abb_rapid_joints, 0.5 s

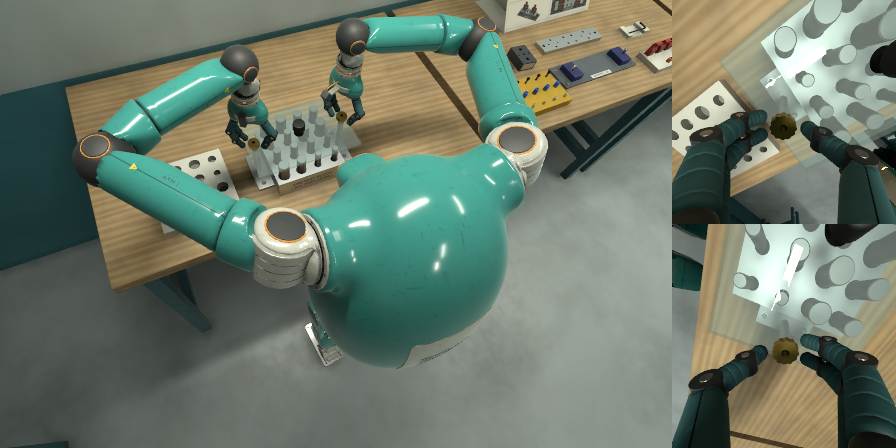R joints 87 45 -64 110 91 -96 57, 393 -72 996, 0 0 -100, 91 42 0, 36, tips 0 -27 145, 12 26 146, -12 26 147. L joints 84 63 -66 116 -85 91 -56, 395 172 996, 0 0 -100, -60 -80 0, 36, tips 0 27 145, 12 -26 147, -12 -26 147. Torso joints 488. Base. Camera -211 302 1771, 37 -26 -89, -43 -90 8
T_ROB_R: MoveAbsJ [86.7,45.1,-64.0,109.5,91.4,-96.2,57.3], vmax, fine, tool0;
T_ROB_R: g_MoveTo 35.6;
T_ROB_R: Set_thumb [0.0,-26.9,145.3];
T_ROB_R: Set_index [11.5,25.9,146.3];
T_ROB_R: Set_middle [-11.5,25.7,146.7];
T_ROB_L: MoveAbsJ [84.4,63.1,-65.9,116.1,-85.1,91.1,-55.8], vmax, fine, tool0;
T_ROB_L: g_MoveTo 36.1;
T_ROB_L: Set_thumb [0.0,27.1,145.4];
T_ROB_L: Set_index [11.5,-26.3,146.5];
T_ROB_L: Set_middle [-11.5,-25.9,146.9];
Set_torso [487.9];
Set_base [0.0,0.0,0.0];

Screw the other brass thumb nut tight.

T_ROB_R: MoveAbsJ [86.6,45.4,-63.7,109.4,91.4,-96.2,-11.3], vmax, fine, tool0;
T_ROB_R: g_MoveTo 35.9;
T_ROB_R: Set_thumb [0.0,-26.7,145.5];
T_ROB_R: Set_index [11.5,26.0,146.2];
T_ROB_R: Set_middle [-11.5,25.6,146.8];
T_ROB_L: MoveAbsJ [86.3,63.6,-68.2,116.1,-84.6,89.7,12.3], vmax, fine, tool0;
T_ROB_L: g_MoveTo 36.5;
T_ROB_L: Set_thumb [0.0,27.2,145.3];
T_ROB_L: Set_index [11.5,-26.6,146.5];
T_ROB_L: Set_middle [-11.5,-26.0,146.8];
